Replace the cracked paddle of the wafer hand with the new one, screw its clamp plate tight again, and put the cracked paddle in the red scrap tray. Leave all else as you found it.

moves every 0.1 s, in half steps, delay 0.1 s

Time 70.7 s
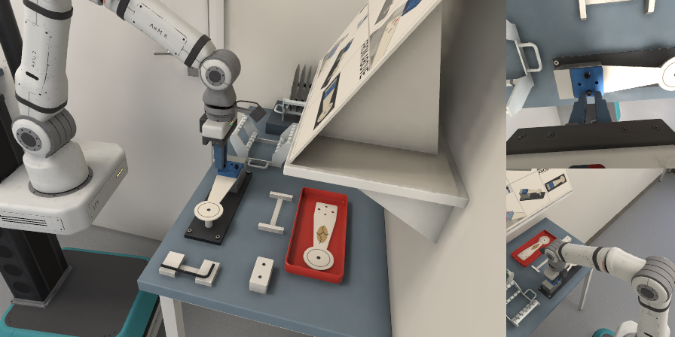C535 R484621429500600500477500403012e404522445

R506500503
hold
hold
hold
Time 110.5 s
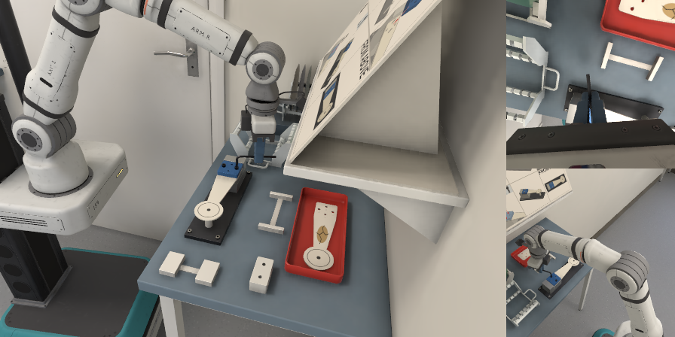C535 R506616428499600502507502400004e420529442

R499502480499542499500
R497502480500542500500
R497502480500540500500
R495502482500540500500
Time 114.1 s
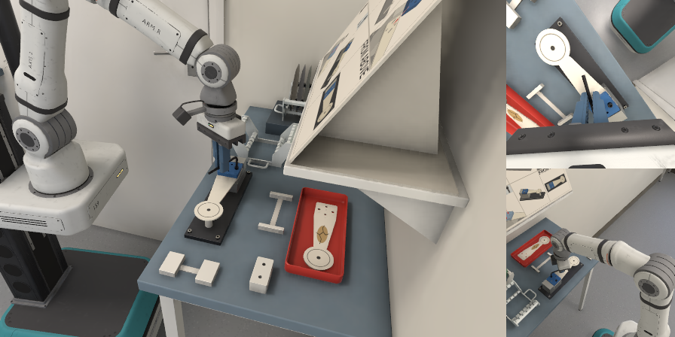C535 R485616417503600497435504576007e402521442

R477502525504544504500
R478502529504546504500
R480502530504544504500
R484502526503530503500
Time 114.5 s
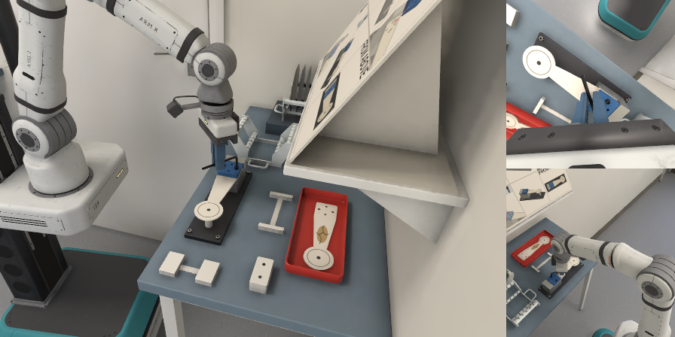C535 R483616420502600497458504591007e400520443

R486502520
hold
R489502517504506504500
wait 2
R492502512503492503500
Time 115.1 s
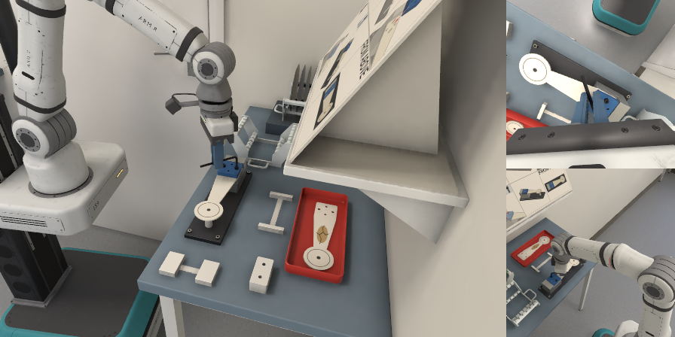C535 R483616421502600497466504594007e399520444

R494502506503478503500
R497502500503470503500
R500502497503470503500
R503502491501470501500
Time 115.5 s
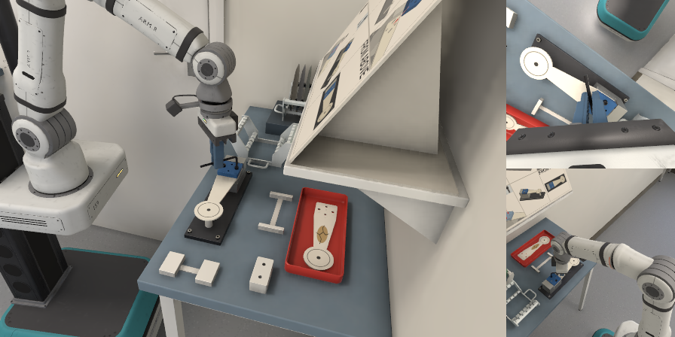C535 R483616420502600497453503588005e400520443

R505502489501470501500
R505502491501480501500
hold
hold
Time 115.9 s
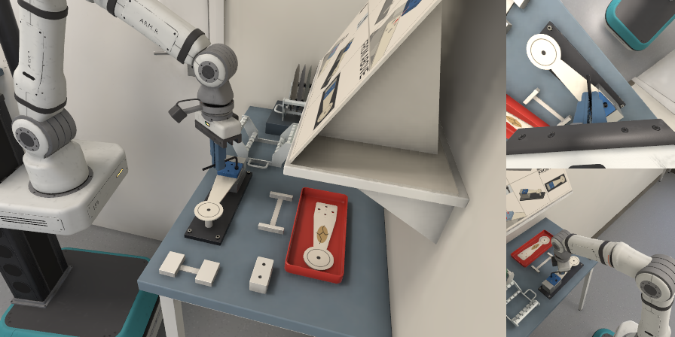C535 R483616419501600499437502577004e401521442

R499500499
hold
R499496499497500500500
R499486499
R498478496499502499500
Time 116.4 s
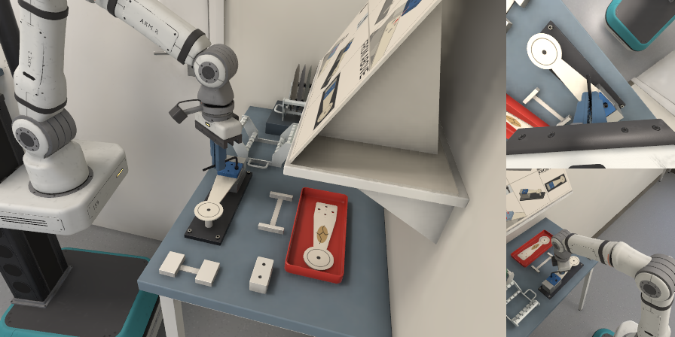C535 R483616419501600499436502577004e401521442

R498472490
R495476476507508498500
R490486452513518498500
R484494421521528498500
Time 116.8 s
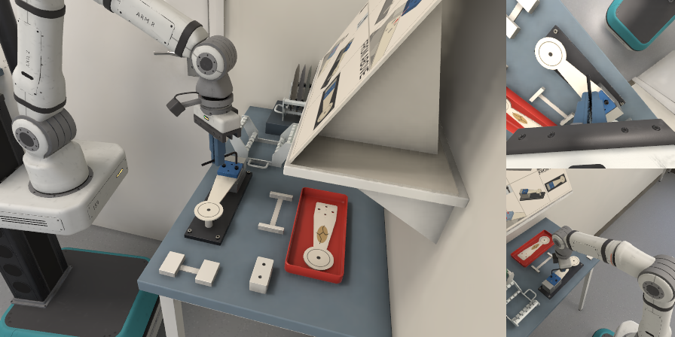C535 R483611417502600500438502579004e399520442

R479500397528534499500
R476502383534538502500
R476504378535542503500
R477510387534542505500
